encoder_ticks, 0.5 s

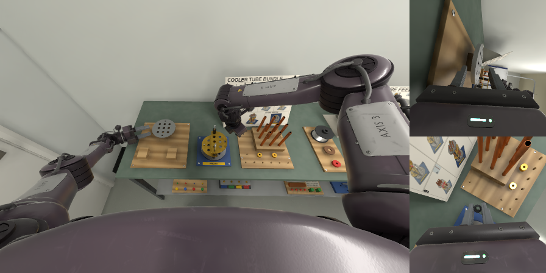R joints 97 17 -122 88 -76 -13 38, 539 -170 993, 25 -36 -90, -83 -55 -1, 17. L joints 44 36 -80 19 8 78 -32, 603 334 912, 48 -86 -20, 10 -18 98, 51. Torso joints 863. Base. Head 0 56. Camera 128 1 1562, 55 0 -83, 0 -100 0
3151,2239,665,3044,1179,1897,2485,17,2544,2454,1142,2260,2135,2934,1685,51,863,0,0,2048,2047,2686

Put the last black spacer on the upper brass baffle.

3306,2160,655,3287,1216,1931,2492,10,2545,2450,1141,2253,2134,2936,1684,51,864,0,0,2048,2047,2686
